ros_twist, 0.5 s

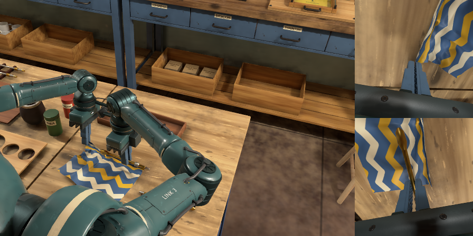R 491 -63 67, 0 0 -100, 100 -10 0, 7. L 556 117 25, -20 0 -98, -98 -1 20, 2. Base. Camera -148 -415 816, 74 23 -63, 33 -94 4

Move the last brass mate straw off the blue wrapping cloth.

right_twist: {linear: {x: -0.007, y: -0.140, z: -0.003}, angular: {x: -0.01, y: 0.00, z: 0.07}}
right_gripper: {position: 0.007}
left_twist: {linear: {x: 0.000, y: 0.000, z: 0.000}, angular: {x: 0.00, y: 0.00, z: 0.00}}
left_gripper: {position: 0.000}
cmd_vel: {linear: {x: 0.000, y: 0.000}, angular: {z: 0.000}}
